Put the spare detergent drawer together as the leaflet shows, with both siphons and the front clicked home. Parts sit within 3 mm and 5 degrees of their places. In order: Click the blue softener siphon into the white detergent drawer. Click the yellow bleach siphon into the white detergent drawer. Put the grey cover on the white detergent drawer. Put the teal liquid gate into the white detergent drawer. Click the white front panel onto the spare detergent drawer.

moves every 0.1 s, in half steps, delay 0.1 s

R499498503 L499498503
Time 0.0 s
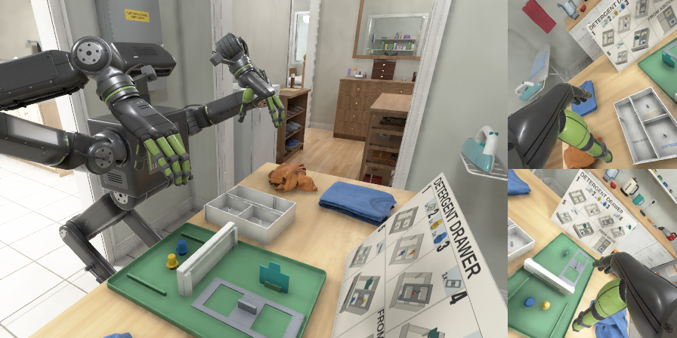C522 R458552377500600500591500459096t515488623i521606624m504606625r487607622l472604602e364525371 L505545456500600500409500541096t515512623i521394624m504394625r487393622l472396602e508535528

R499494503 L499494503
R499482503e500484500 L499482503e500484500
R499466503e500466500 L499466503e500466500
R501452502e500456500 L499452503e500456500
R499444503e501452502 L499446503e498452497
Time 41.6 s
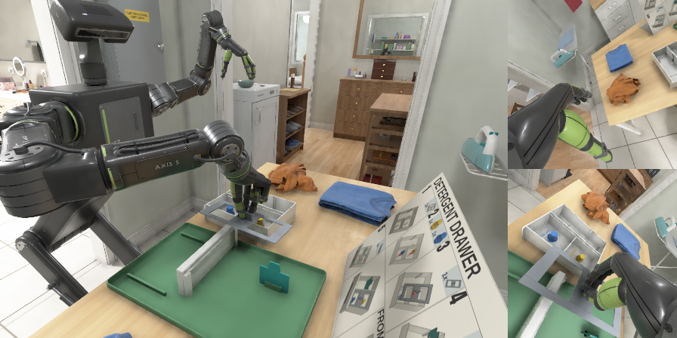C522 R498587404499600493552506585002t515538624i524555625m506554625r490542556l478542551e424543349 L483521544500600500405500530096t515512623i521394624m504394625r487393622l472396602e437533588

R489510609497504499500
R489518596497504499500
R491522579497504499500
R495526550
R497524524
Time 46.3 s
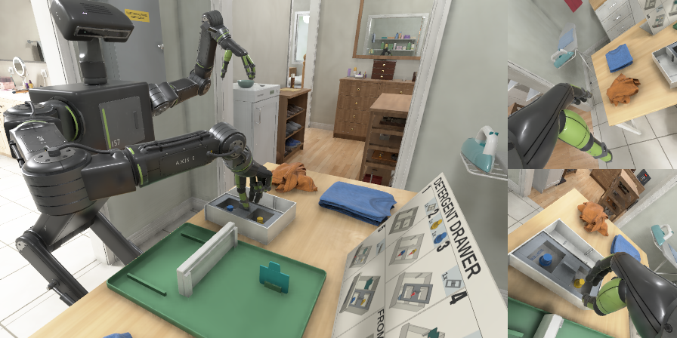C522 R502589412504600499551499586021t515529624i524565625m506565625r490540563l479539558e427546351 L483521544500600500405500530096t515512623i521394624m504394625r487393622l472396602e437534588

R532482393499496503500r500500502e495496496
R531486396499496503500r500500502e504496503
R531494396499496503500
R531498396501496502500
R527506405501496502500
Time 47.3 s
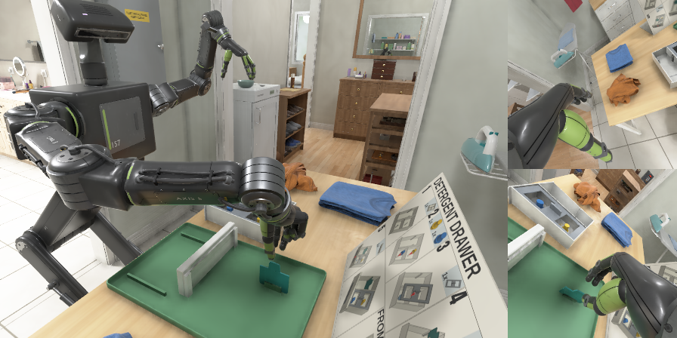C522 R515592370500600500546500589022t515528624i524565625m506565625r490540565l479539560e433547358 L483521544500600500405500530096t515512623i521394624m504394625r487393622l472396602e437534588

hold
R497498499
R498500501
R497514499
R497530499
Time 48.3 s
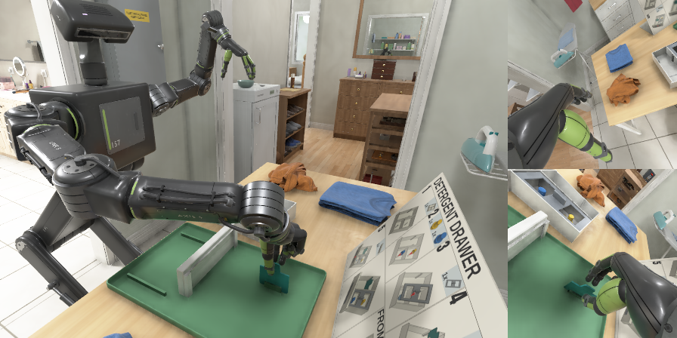C522 R515602370500600500546500589022t515528624i524565625m506565625r490540565l479539560e433552358 L483521544500600500405500530096t515512623i521394624m504394625r487393622l472396602e437534588

hold
hold
Rt500505500i500495500m500495500
hold
Rt500505500i500495500m500494500
Rt500505500i500495500m500494500
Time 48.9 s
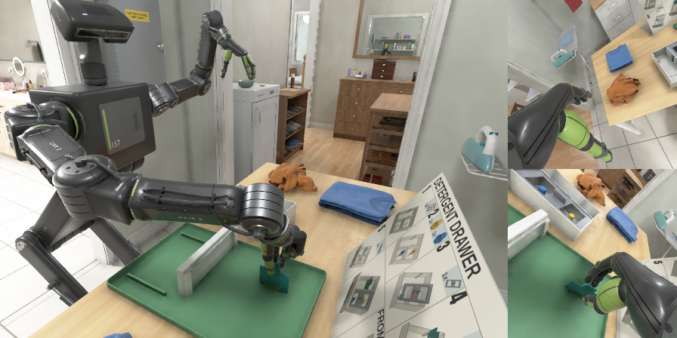C522 R515602370500600500546500589013t515533624i524561625m506561626r490540565l479539560e433552359 L483521544500600500404500530096t515512623i521394624m504394625r487393622l472396602e437534588

Rt500504500i500495500m500494500
Rt500504500i500495500m500494500
Rt500505500i500495500m500494500
Rt500505500i500495500
Rt500502499i500499499m500498499
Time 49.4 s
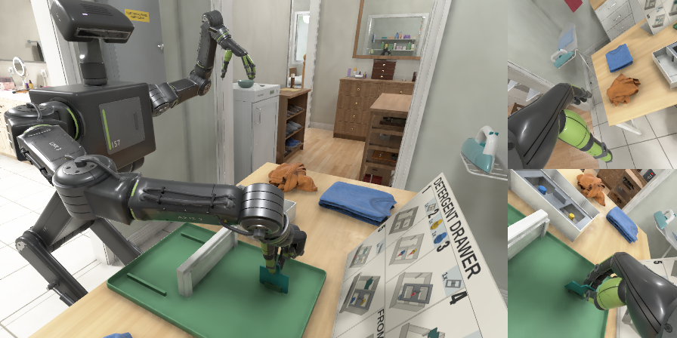C522 R515602370500600500546500589001t515538625i524554626m506553626r490540565l479539560e433552359 L483521544500600500404500530096t515512623i521394624m504394625r487393622l472396602e437534588

Rt501506497i499498498m500497497r500500499l500500499
Rt501509496i499497498m499496497r500500497l500500497
Ri499497499l501500497
Rr500500497
Rm500495498r500500497l501501498
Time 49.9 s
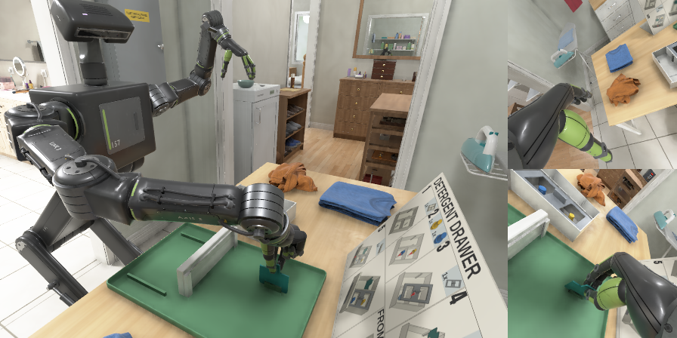C522 R515602370500600500546500589000t515539624i524553625m506553625r491540563l479539557e433552359 L483521544500600500404500530096t515512623i521394624m504394625r487393622l472396602e437534588

R497490499l500500498
R497482499r500500497l500500498
R497468499l500500498e498480496
R498456501500504500500r499501497l500501498e496472493
R498452517500514500500
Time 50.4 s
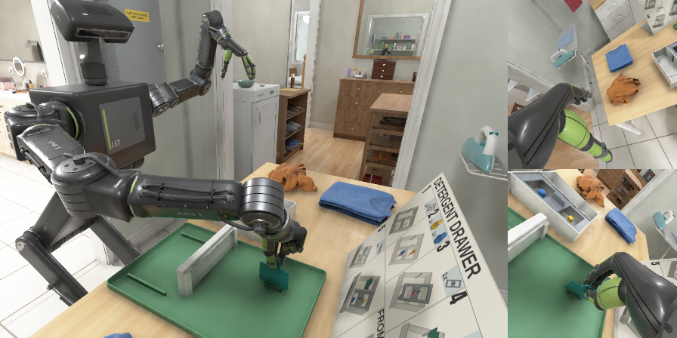C522 R515596370500600500547500588000t515539624i524553625m506552625r490540558l479540553e433548357 L483521544500600500405500530096t515512623i521394624m504394625r487393622l472396602e436534588

R496456536500526500500l500501498
R497462551500532500500
R496466558500536500500r500501499
R496472561502536499500
R496476558502538499500
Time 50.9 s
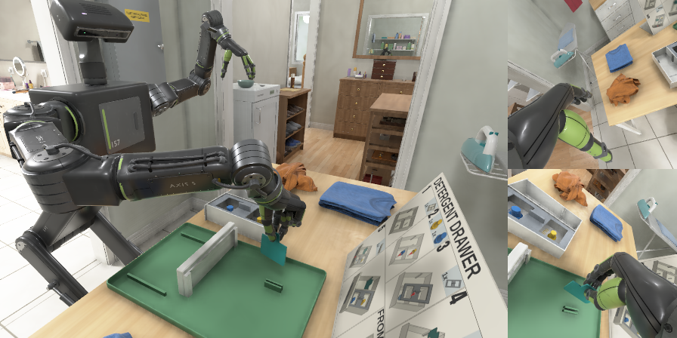C522 R515587384500600499571501571000t515539624i524553625m506552625r490541557l478541552e426544351 L483521544500600500404500530096t515512623i521394624m504394625r487393622l472396602e436534588

R496482556500538500500r500502499l500501499
R495484555500538500500e500472500
R496486554502536499500e502468504
R498486553502536499500e510472511
R496488554500538500500
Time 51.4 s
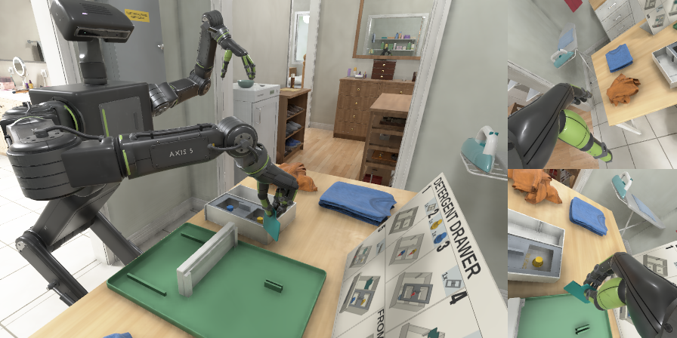C522 R515583399500600500591500542000t515539624i524553625m506552625r490543556l478542551e427537351 L483521544500600500404500530096t515512623i521394624m504394625r487393622l472396602e436533588

R497488551500538500500
R498490553502538499500
R498490553500538500500
R496490554500538500500
R496492554500538500500e532480544
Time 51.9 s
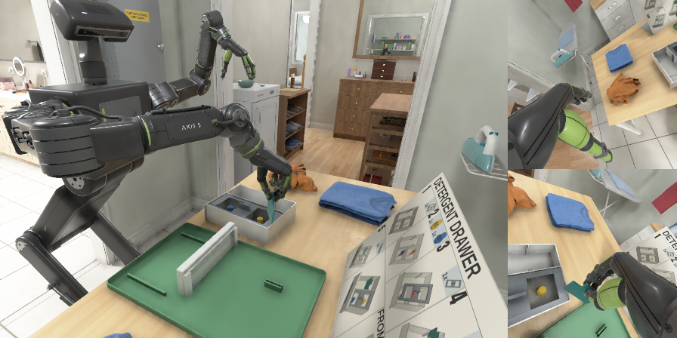C522 R515581412500600499599500512000t515539624i524553625m506552625r490543556l478542551e434532359 L483521544500600500404500530096t515512623i521394624m504394625r487393622l472396602e436533588

R496494554500536500500e533478550
R496492554500536500500e533478555
R497494556500538500500
R497498560500538500500
R497502563500538500500
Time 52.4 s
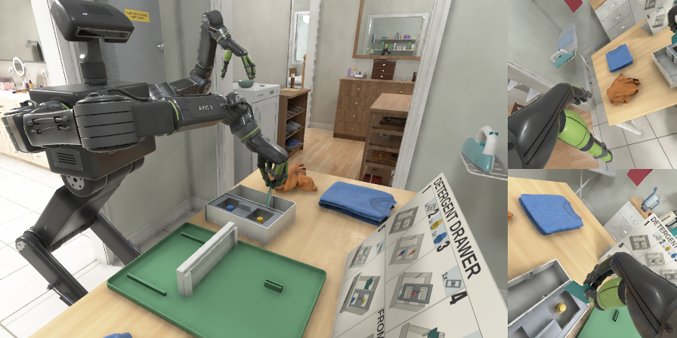C522 R515580428499600500597500477000t515539624i524553625m506552625r490543556l478542551e443527375 L483521544500600500405500530096t515512623i521394624m504394625r487393622l472396602e437533588

R497504563500536500500
R497510560500532500500
R495516552500528500500
R495520534499522498500
R498518517499514498500
